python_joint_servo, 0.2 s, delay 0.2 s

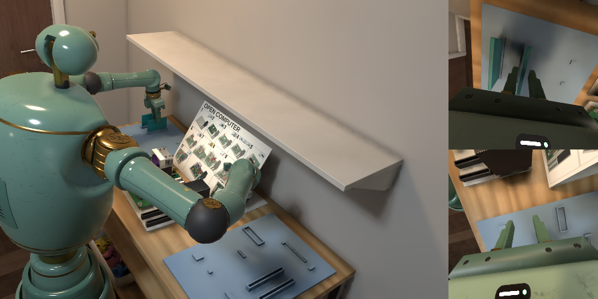R joints 87 95 -92 121 122 -77 -31, 362 -387 141, 10 33 -94, 96 -27 1, 39. L joints 81 22 -69 36 97 -92 26, 677 299 78, 14 -3 -99, -22 -97 0, 22. Torso joints 301. Base. Camera -404 -942 964, 68 51 -53, 66 -75 11
right.servo_j([1.521, 1.656, -1.600, 2.110, 2.121, -1.340, -0.547])
right.gripper.move(0.039)
left.servo_j([1.414, 0.393, -1.199, 0.627, 1.686, -1.600, 0.446])
left.gripper.move(0.022)
torso.move(0.301)
base.move(0.000, 0.000, 0.000)

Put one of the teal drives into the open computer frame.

left.servo_j([1.421, 0.371, -1.196, 0.582, 1.683, -1.592, 0.421])
left.gripper.move(0.015)
